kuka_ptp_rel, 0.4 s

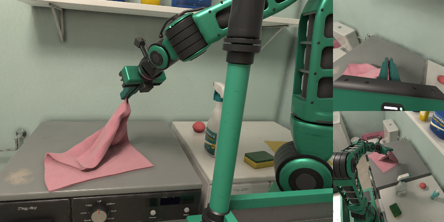R joints -58 -1 15 127 39 9 27, 621 369 1069, 74 33 -59, 40 -91 0, 5. Camera -219 408 1266, 94 -21 -28, -20 -98 7

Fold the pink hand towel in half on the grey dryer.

PTP_REL {A1 1.63, A2 0.68, A3 -1.21, A4 -1.56, A5 1.04, A6 -3.07, A7 -1.41}
GRIP(3.4)
